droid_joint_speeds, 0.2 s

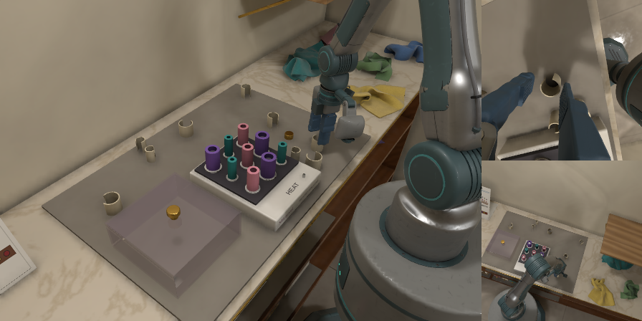R joints 51 24 130 0 25 -86, 280 -314 58, 0 0 -100, -57 82 0, 47. Torso joints 151. Camera 239 601 727, 23 -73 -65, -95 -31 1

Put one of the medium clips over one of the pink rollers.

[0.00, 0.16, -0.01, 0.00, -0.15, 0.00, 0.47, 0.000]
